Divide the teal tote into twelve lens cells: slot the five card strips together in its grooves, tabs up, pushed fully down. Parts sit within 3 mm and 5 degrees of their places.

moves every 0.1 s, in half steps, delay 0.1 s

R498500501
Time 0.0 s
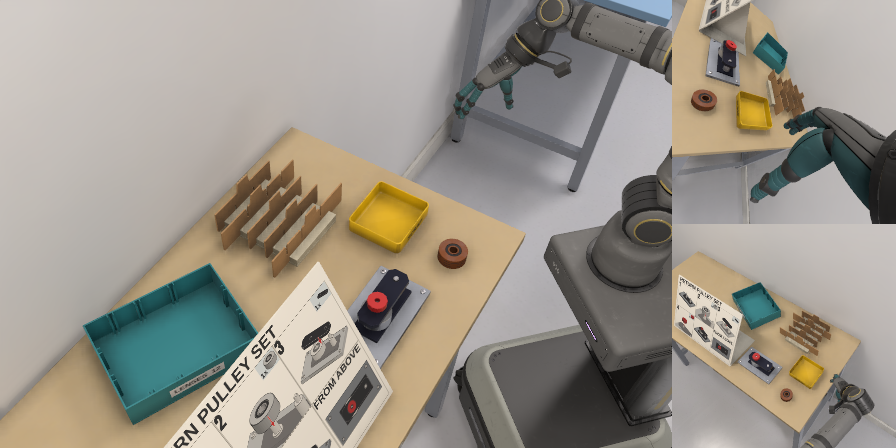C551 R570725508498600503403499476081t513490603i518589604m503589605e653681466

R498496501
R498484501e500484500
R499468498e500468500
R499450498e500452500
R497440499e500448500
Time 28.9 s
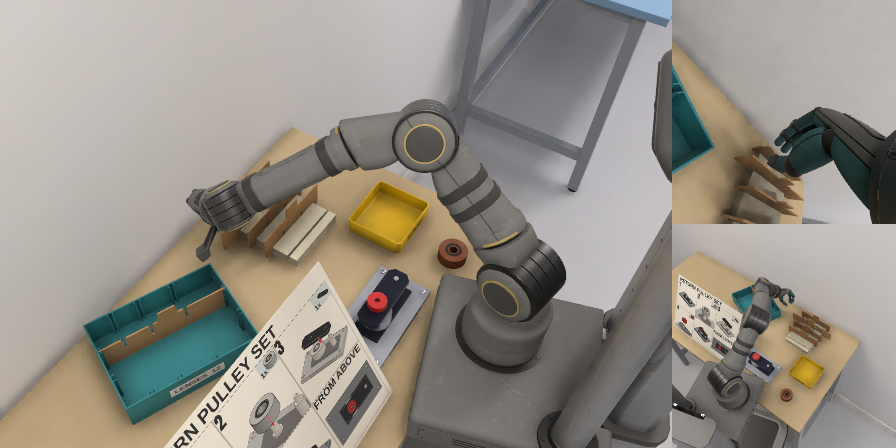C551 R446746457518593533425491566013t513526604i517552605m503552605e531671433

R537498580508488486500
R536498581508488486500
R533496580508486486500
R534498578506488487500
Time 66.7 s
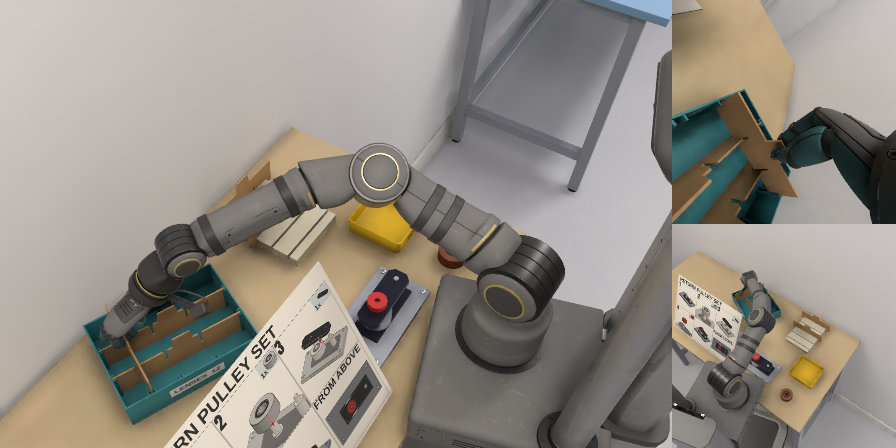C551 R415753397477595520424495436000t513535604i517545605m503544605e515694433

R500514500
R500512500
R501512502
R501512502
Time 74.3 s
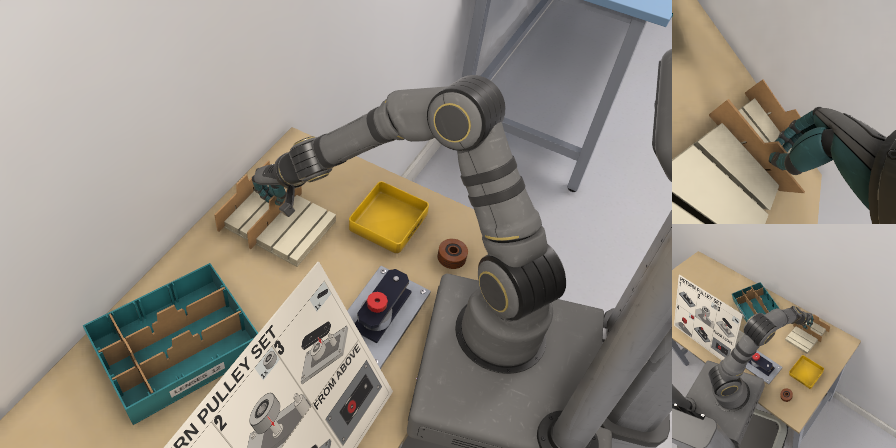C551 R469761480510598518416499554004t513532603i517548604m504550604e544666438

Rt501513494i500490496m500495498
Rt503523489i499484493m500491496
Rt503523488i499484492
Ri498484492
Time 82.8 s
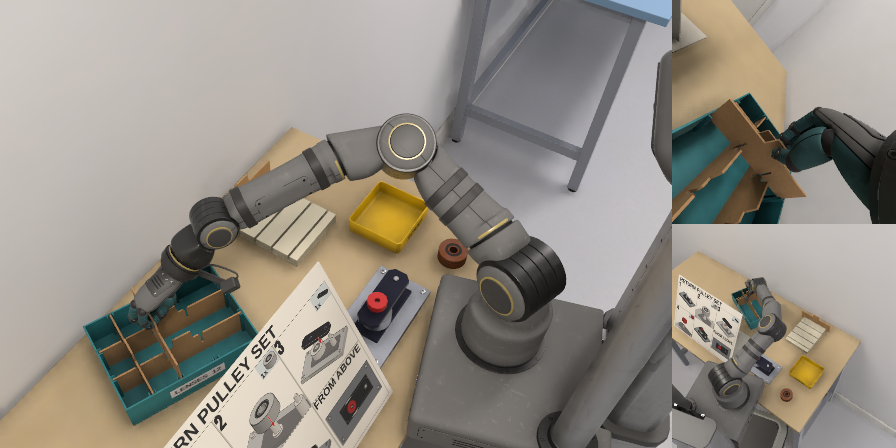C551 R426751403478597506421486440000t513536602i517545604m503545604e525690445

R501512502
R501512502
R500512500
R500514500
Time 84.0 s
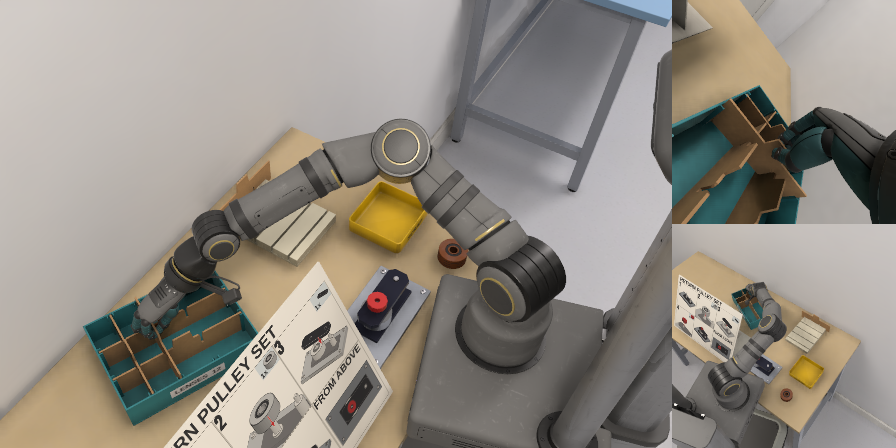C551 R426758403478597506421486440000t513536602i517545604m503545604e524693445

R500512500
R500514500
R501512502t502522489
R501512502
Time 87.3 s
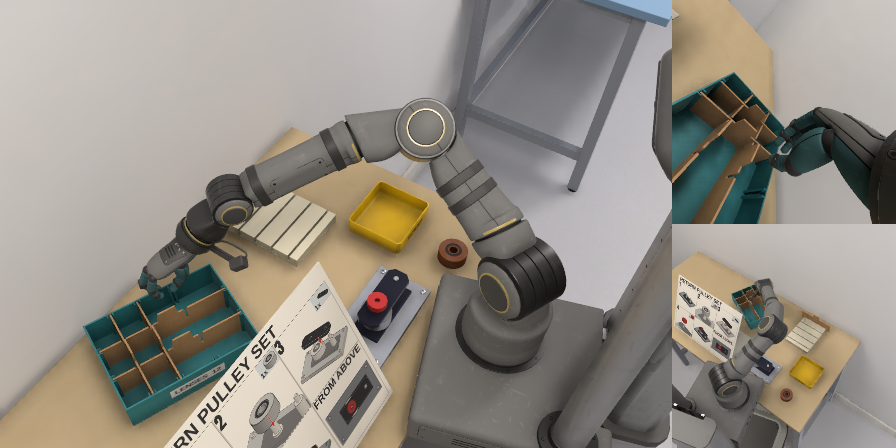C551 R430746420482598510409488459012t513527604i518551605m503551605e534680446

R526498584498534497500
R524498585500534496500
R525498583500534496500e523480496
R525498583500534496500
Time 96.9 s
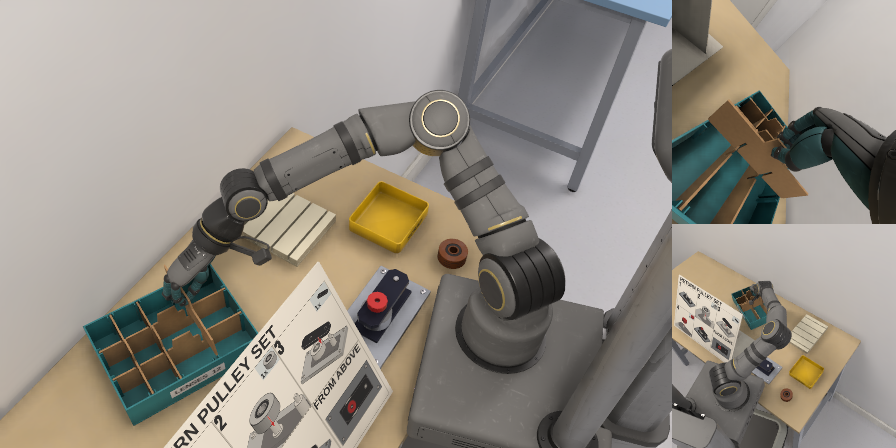C551 R439745412484599505420490441000t514536602i518546604m506546604e537683450

R500504504498500504500
R500506504m502493496
R501506506498500504500m502495497
R500508504498500504500
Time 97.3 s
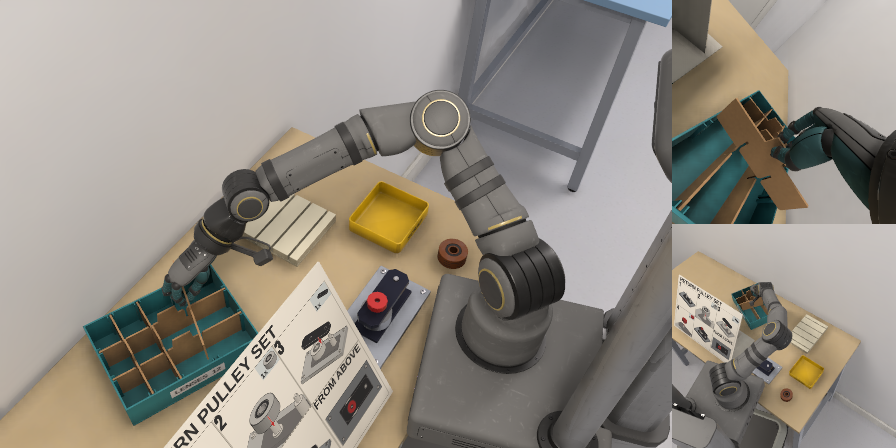C551 R439746412482598504420488441000t515536603i518546604m502544604e538684451

R500506504498500504500t502523487m501493496
R500504504
R499502503499500503500
hold
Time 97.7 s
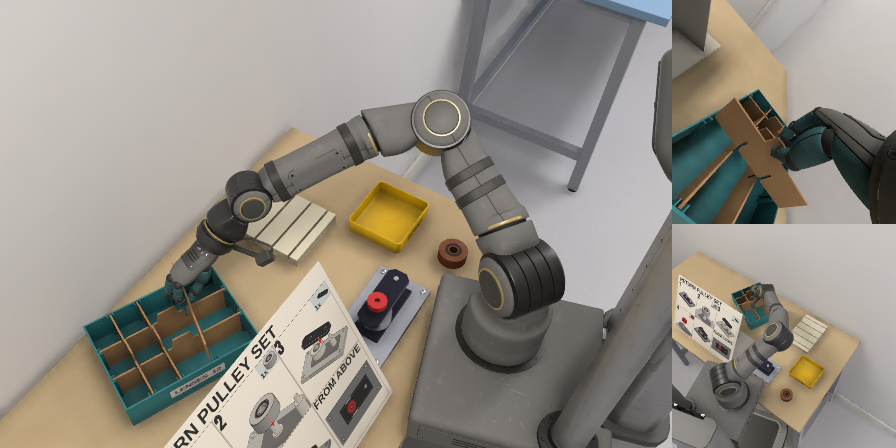C551 R439747413480598503421485441000t515536602i518546605m503545604e538685452

hold
hold
R501500502500498500500
R501500502500496500500t501523488
R501500502500494500500
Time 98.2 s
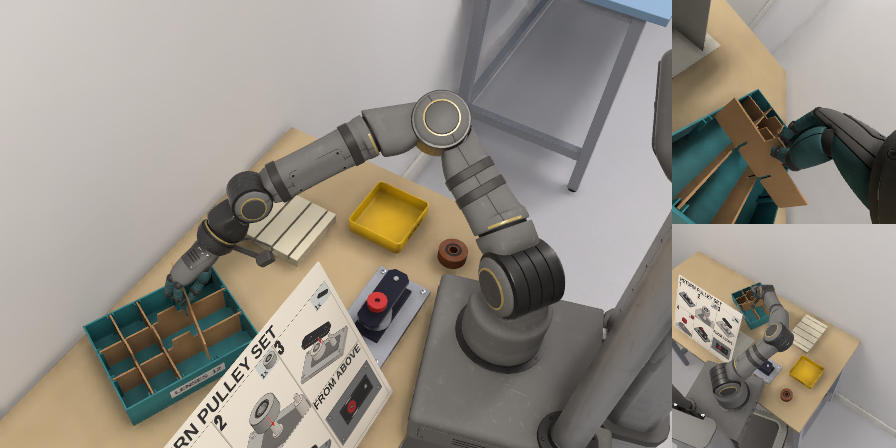C551 R439747413479598503421485440000t515536602i518546605m503545604e539685453

R500498500497490499500
R500498500497488499500
R498498501497486499500
R498500501498488501500
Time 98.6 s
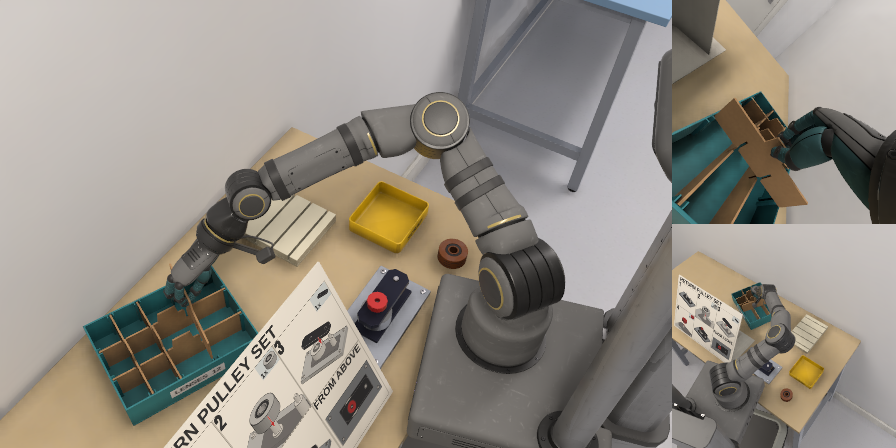C551 R439747413479598500425484436000t515536603i518546605m503545604e538689455

R499500498498488501500
R500500500498490501500
hold
R501498502500496500500t500523487
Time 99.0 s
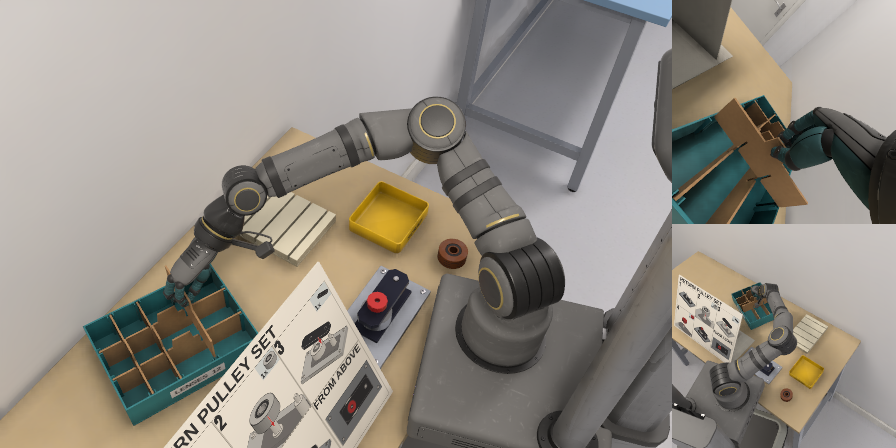C551 R439747413479598498430483431000t515536603i518546605m503545604e538693456

R500498500
hold
hold
hold
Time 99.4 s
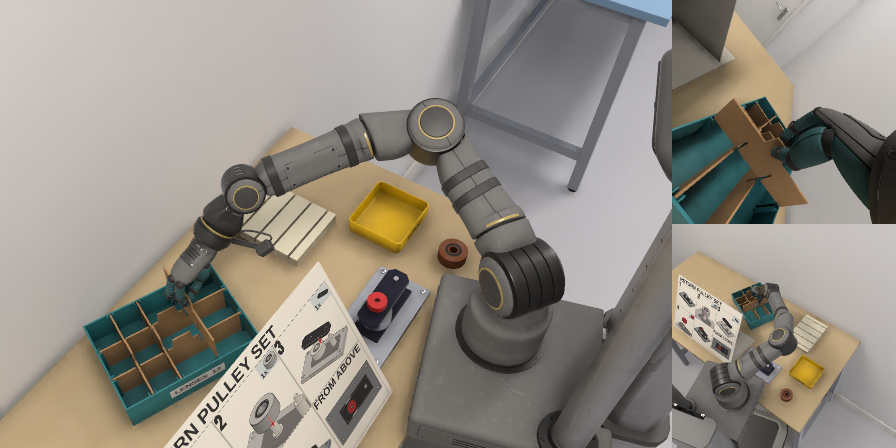C551 R439747413479598498430483430000t514537603i518546605m503545604e537693456

R500500500497502499500
R500502500
R500504500
R500506500
R500508500
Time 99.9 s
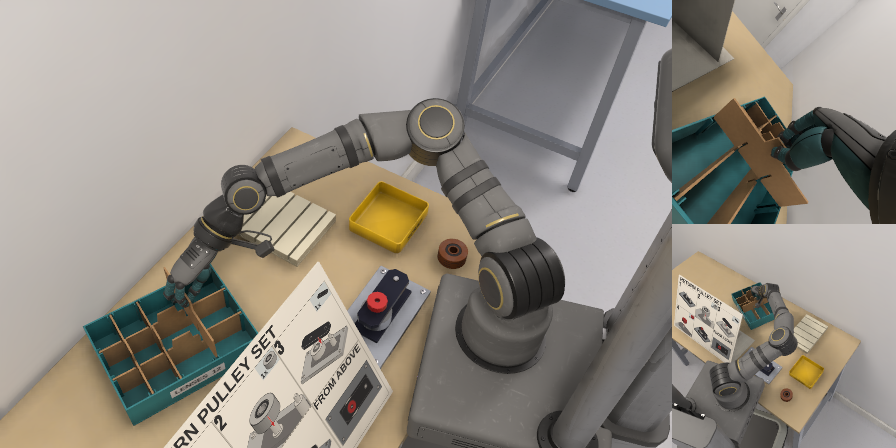C551 R439748413479598497430483431000t514537603i518546605m503545604e537693456

R500508500
R499510503
R501510502t499522488i498482491
R501512502
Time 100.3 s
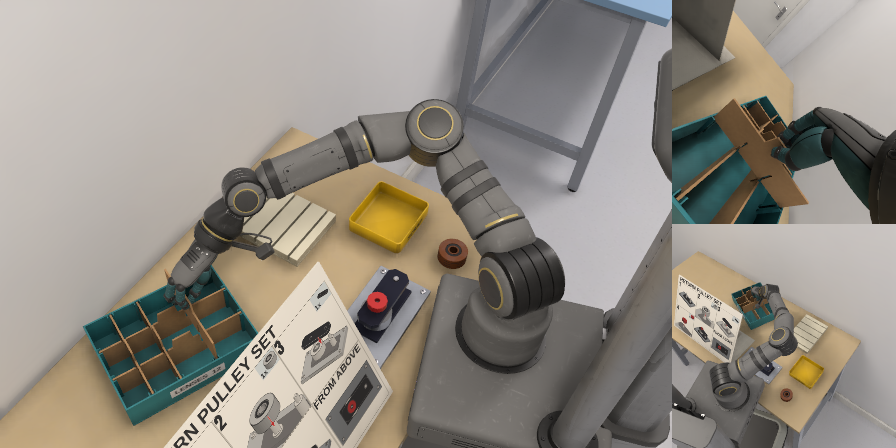C551 R439749413479598497430483431000t514537603i518546605m503545604e537694456

R502512499
R500514500
R500514500
R500514500
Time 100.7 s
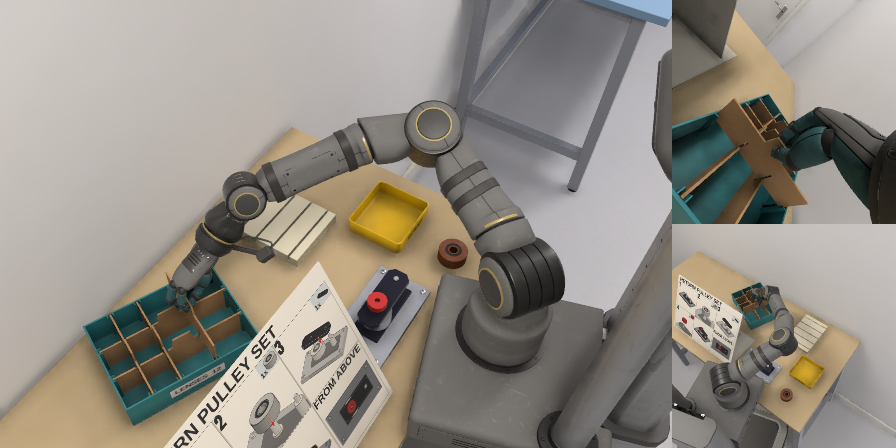C551 R439752413479598497430483431000t514536603i518546605m503545604e537695456

R500514500
R502514499
R500514500
R500512500
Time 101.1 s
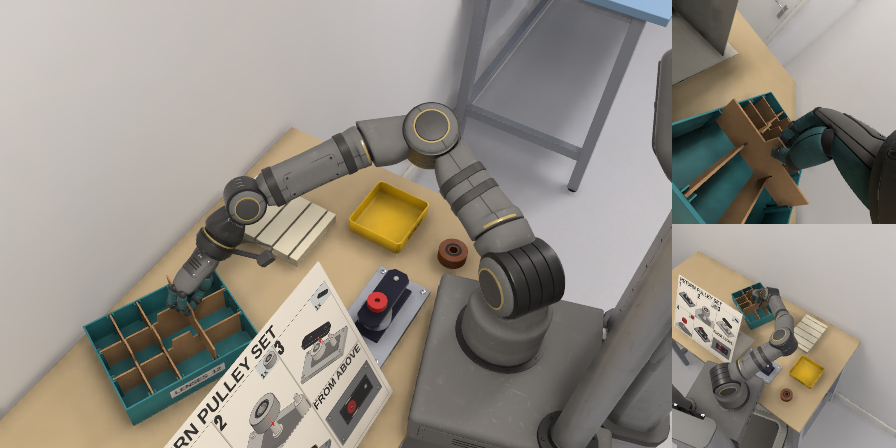C551 R439754413479598497430483431000t514536603i518546605m503545604e536696457

R500512500
R500512500
R500512500
R498512501
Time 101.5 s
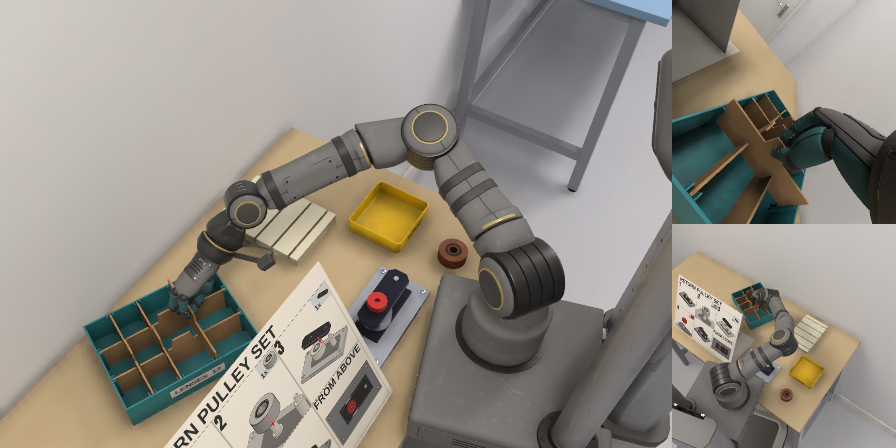C551 R439757413479598497430483431000t514536603i518546605m503545604e536697457

R498512501
R498512501
R501512502
R501512502
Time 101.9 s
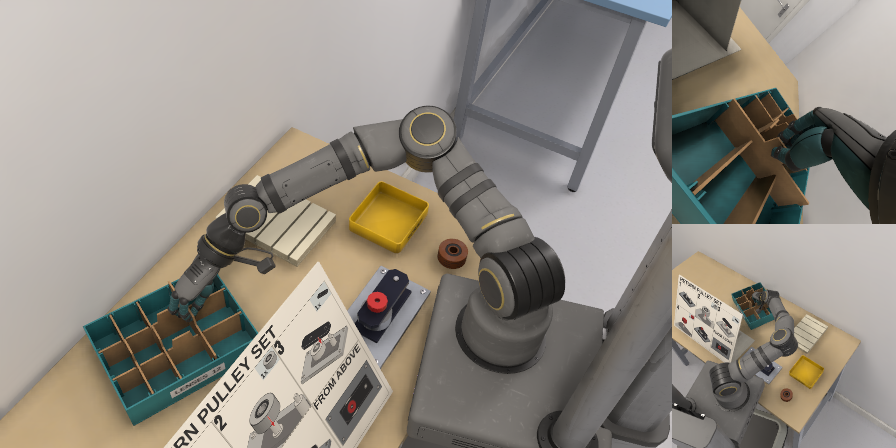C551 R439759413479598497430483431000t514536603i518546605m503545604e535698457

R501514502
R500514500
R500512500
R500508500
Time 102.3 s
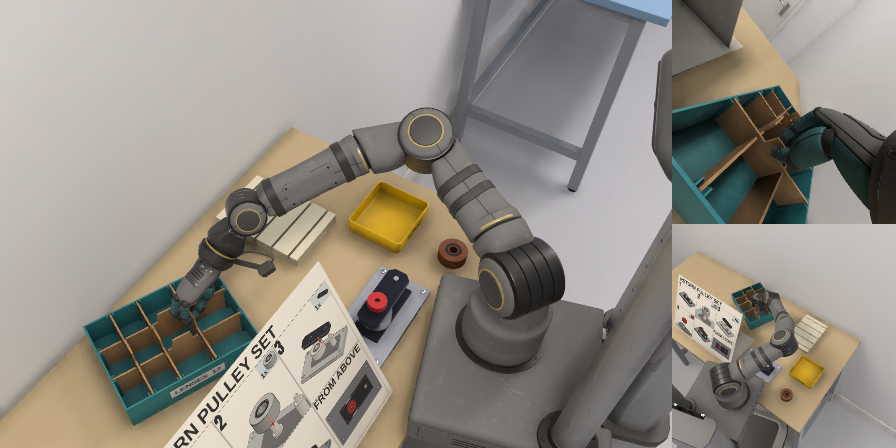C551 R439762413479598497430483431000t514536603i518546605m503545604e535699457

R500506500
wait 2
R498502501t499512495i499490496m500496498
R498500501t500500501i500499500m500499500
Rt500499500i500501500m500501500
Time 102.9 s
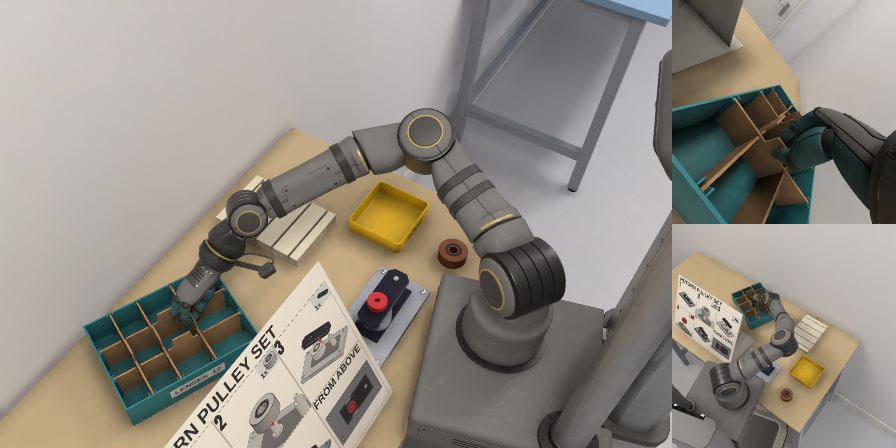C551 R439762413479598497430483431000t514535603i519547605m503545604e535699457

Rt500499500i500502500m500502500
R501496502t500499499i500502500m500503500
R501490502t500498500i500503500m500503500
R500478500t499493500i500505500m500505500
R498466501t499493501i499505500m500505501
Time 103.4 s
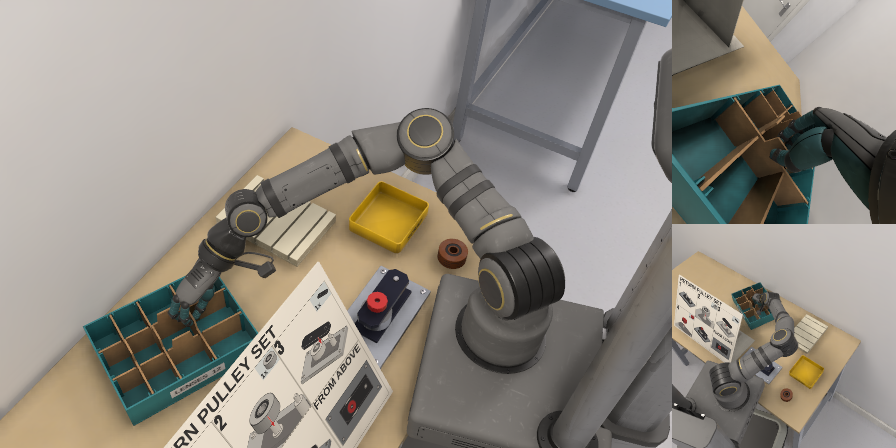C551 R439761413479598497430483431004t514533603i519550605m503548604e535698457

R500454500t499494501i499502500
R501444502e511480498
R503434501t499498500
R504426502500502500500t499496500i500502500m500503500
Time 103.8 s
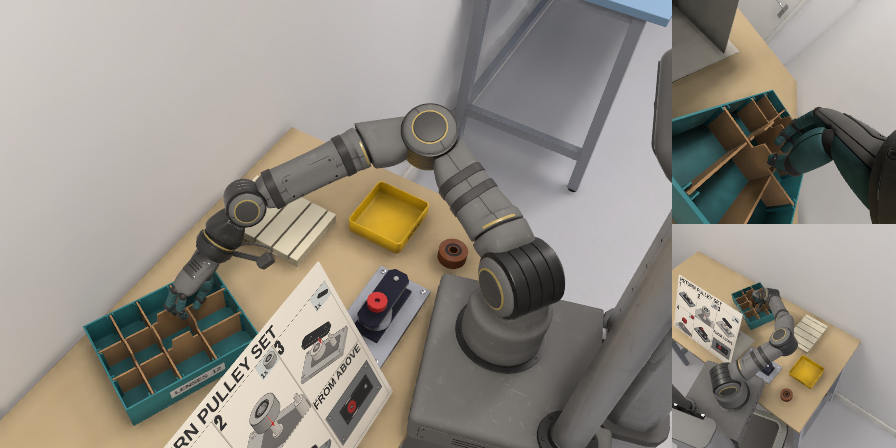C551 R439754413479598497430483431014t513527604i518553605m503553605e536696456

R507430512501506497500t500491500i500508500m500509500
R514440524501512497500t500486500i500514500m500514500
R524454541502520496500t500483500i500517500m500515500
R534464554502526496500t500481500i500518500m500517500
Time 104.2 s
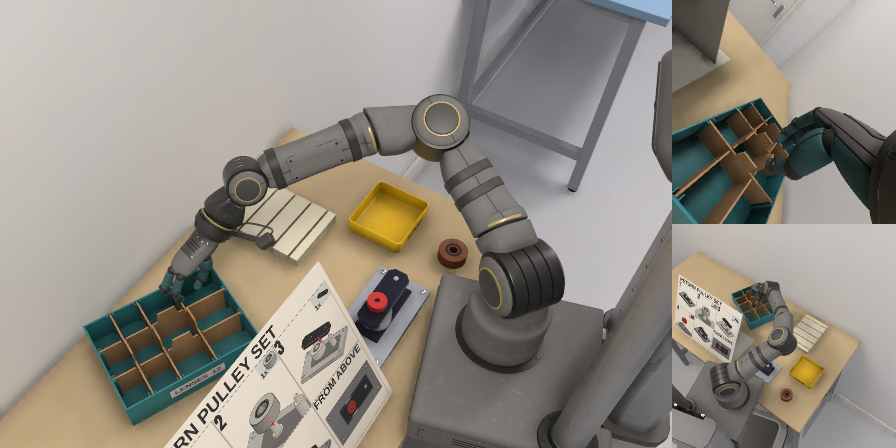C551 R440741416480598498426484434034t513516604i518563605m503563605e542687456

R539472563504530495500t500481500i500518500m500518500
R540478565503530494500t500482499i500517499m500519500e555458496
R541480566504530495500t500487499m501514500
R541480566504532495500i500506499
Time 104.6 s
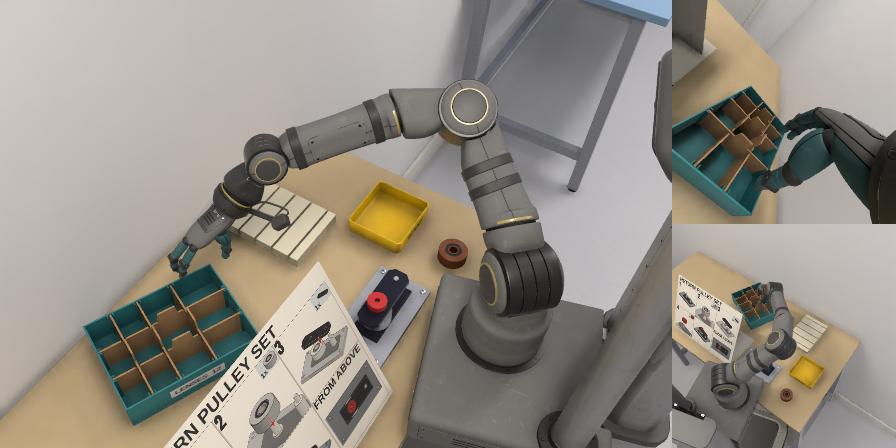C551 R447736426483598504415487448078t513494604i518585605m503585606e552679455

R541478566504532495500
R541478566503532494500i500501500
R542478568503530494500
R542478568503530494500
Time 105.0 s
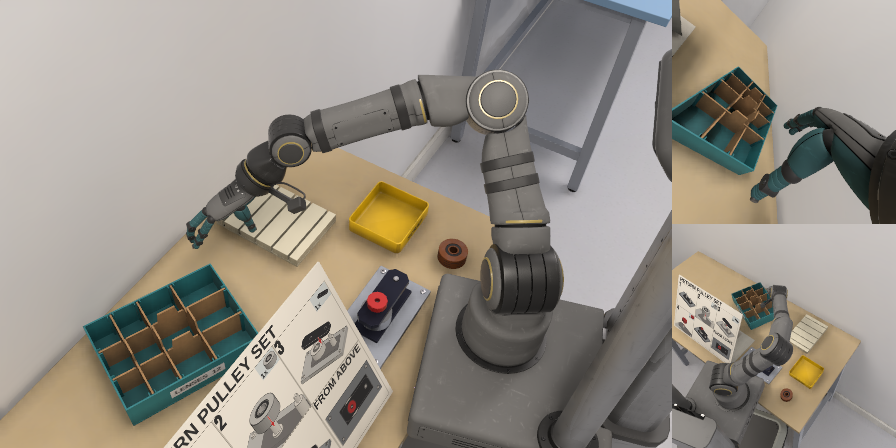C551 R455732438487599509407491466081t513490603i518589604m504590606e561672451

R544478567504532495500
R544480567506532494500
R544482567506532494500e533474474
R541482566503530494500
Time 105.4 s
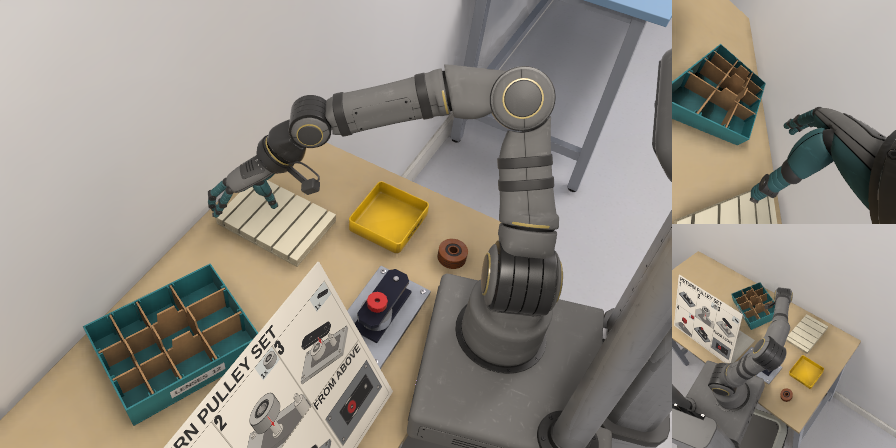C551 R463728450492599514401494484081t513490603i518589604m504590606e567666445

R536484562501528495500
R532484555502524496500
R526488545504522495500
R521490536502518496500
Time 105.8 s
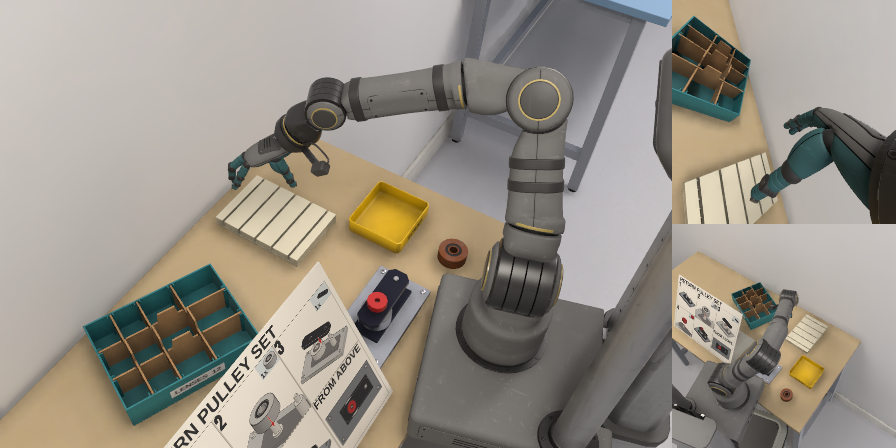C551 R469726461497599516400497501081t513490603i518589604m504590606e571663442

R515494526502512496500
R510496517502508499500
R505498509
hold
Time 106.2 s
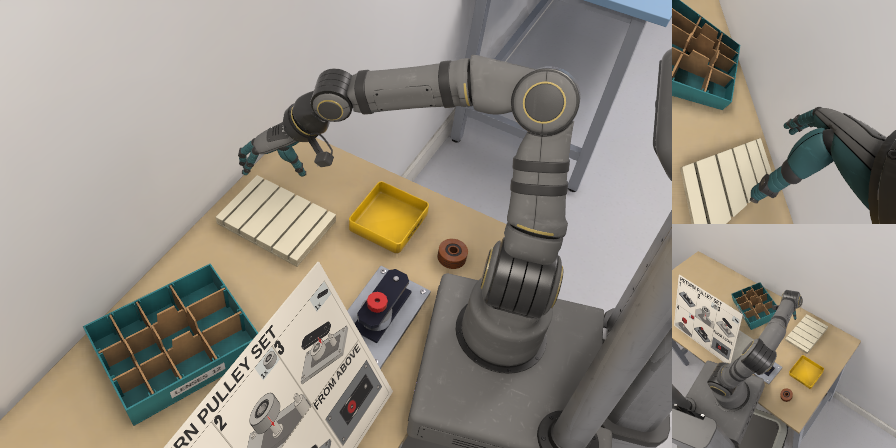C551 R472725466500599517400499508081t513490603i518589604m504590606e572662440

hold
hold
hold
hold
